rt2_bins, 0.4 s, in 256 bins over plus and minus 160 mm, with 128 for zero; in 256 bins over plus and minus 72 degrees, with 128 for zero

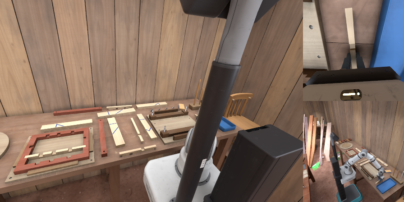R 429 -403 16, -1 0 -100, 14 -99 0, 16. Base. Camera -291 395 626, 83 -35 -43, -35 -93 9

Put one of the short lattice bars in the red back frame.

0 127 128 141 128 128 128 236 128 128 128
